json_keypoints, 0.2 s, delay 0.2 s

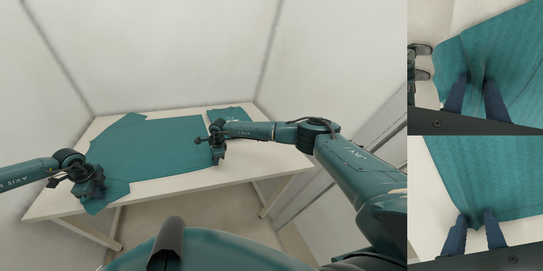R 522 -153 14, 1 1 -100, 100 0 1, 25. L 450 340 14, 0 1 -100, 100 0 0, 26. Base. Head -11 41. Camera 111 -16 551, 74 -14 -65, -19 -98 0
{"right": {"points": [521.2, -154.0, 134.3, 499.6, -152.9, 14.2, 544.7, -152.9, 14.5]}, "left": {"points": [450.6, 338.9, 134.3, 473.4, 339.7, 14.3, 427.1, 339.8, 14.4]}, "base": [0.0, 0.0, 0.000], "head": [-0.192, 0.713]}

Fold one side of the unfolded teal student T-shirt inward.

{"right": {"points": [527.8, -153.2, 130.4, 510.1, -152.5, 10.5, 544.5, -152.5, 10.3]}, "left": {"points": [456.8, 338.8, 130.4, 473.8, 339.7, 10.3, 439.3, 339.8, 10.4]}}
